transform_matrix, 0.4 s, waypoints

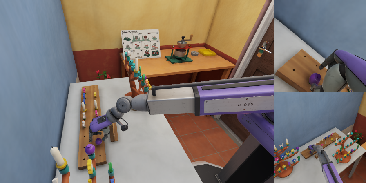R 768 -177 867, 16 1 -99, 98 8 16, 23, tips 15 19 122, 15 77 123, 6 36 87, -9 32 78, -18 32 70. Base. Camera 683 267 1468, -17 -78 -60, -98 18 4
matrix: -0.079 0.984 0.157 0.768 0.997 0.077 0.015 -0.177 0.002 0.157 -0.988 0.867; gripper: 0.023; thumb: 0.015 0.019 0.122; index: 0.015 0.077 0.123; middle: 0.006 0.036 0.087; ring: -0.009 0.032 0.078; little: -0.018 0.032 0.070
base: 0.000 0.000 0.000

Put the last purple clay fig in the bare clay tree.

matrix: -0.079 0.985 0.157 0.769 0.997 0.077 0.015 -0.177 0.003 0.157 -0.988 0.855; gripper: 0.017; thumb: 0.015 0.022 0.122; index: 0.015 0.068 0.123; middle: 0.006 0.036 0.086; ring: -0.009 0.031 0.078
